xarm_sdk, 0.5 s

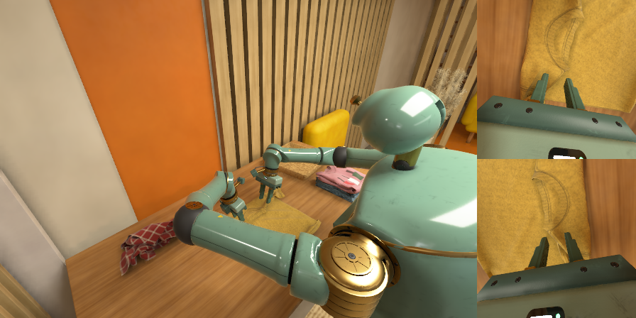R 565 -65 822, -1 26 -96, 100 1 -1, 32. L 567 94 820, -1 -25 -97, -100 0 1, 32. Base. Camera 37 504 1477, 67 -55 -50, -66 -75 -6
right.set_servo_cartesian([565.3, -65.2, 822.1, -179.6, -15.3, 90.2])
right.set_gripper_position(249)
left.set_servo_cartesian([566.7, 94.1, 820.3, 179.5, -14.8, -90.1])
left.set_gripper_position(248)
base.move(0.0, 0.0, 0.0)

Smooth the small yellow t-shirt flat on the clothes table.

right.set_servo_cartesian([570.2, -63.9, 816.7, -180.2, -15.3, 90.2])
left.set_servo_cartesian([572.6, 92.7, 815.2, 180.1, -15.1, -90.3])
base.move(0.0, -0.1, 0.0)
